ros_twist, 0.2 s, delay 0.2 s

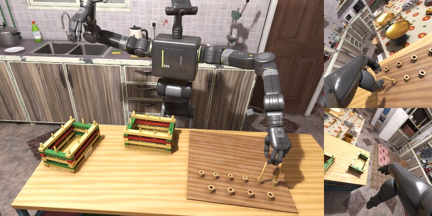R 310 -426 503, 0 0 -100, 99 -14 0, 96, tips 15 -12 123, 21 106 124, 4 106 125, -13 107 122, -28 104 102. L 599 524 166, 0 0 -100, -95 -32 0, 25, tips 15 -27 124, 24 -66 125, 6 -67 125, -10 -40 66, -22 -39 59. Base. Camera 1331 257 806, -82 -21 -54, -26 97 2

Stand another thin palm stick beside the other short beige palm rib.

right_twist: {linear: {x: 0.000, y: 0.000, z: 0.000}, angular: {x: 0.00, y: 0.00, z: 0.00}}
right_gripper: {position: 0.096}
right_thumb: {thumb_x: 0.000, thumb_y: 0.000, thumb_z: 0.000}
right_index: {index_x: 0.000, index_y: 0.000, index_z: 0.000}
right_middle: {middle_x: 0.000, middle_y: 0.000, middle_z: 0.000}
right_ring: {ring_x: 0.000, ring_y: 0.000, ring_z: 0.000}
right_little: {little_x: 0.000, little_y: 0.000, little_z: 0.000}
left_twist: {linear: {x: -0.003, y: 0.003, z: -0.057}, angular: {x: 0.00, y: 0.00, z: 0.00}}
left_gripper: {position: 0.025}
left_thumb: {thumb_x: 0.000, thumb_y: 0.000, thumb_z: 0.000}
left_index: {index_x: 0.000, index_y: 0.000, index_z: 0.000}
left_middle: {middle_x: 0.000, middle_y: 0.000, middle_z: 0.000}
left_ring: {ring_x: 0.000, ring_y: 0.000, ring_z: 0.000}
left_little: {little_x: 0.000, little_y: 0.000, little_z: 0.000}
cmd_vel: {linear: {x: 0.000, y: 0.000}, angular: {z: 0.00}}
